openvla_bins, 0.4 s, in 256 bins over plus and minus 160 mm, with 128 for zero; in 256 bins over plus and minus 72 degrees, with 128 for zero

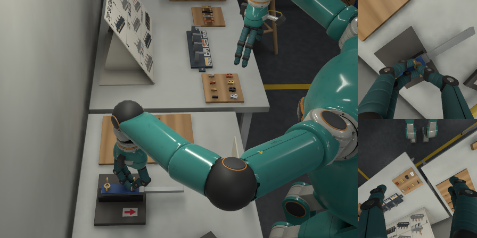R 210 -208 1276, -3 72 69, -47 60 -65, 126, tips 0 -75 146, 12 74 147, -12 74 147. L -119 164 1118, -4 72 69, 84 39 -37, 0, tips 0 8 142, 12 -11 148, -12 -1 144. Camera 971, 3 -72 -69

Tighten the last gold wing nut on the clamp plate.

128 128 128 128 128 128 255 128 128 128 128 128 128 128 128 128 128 127 127 129 125 124 0 128 139 134 128 111 137 128 124 130
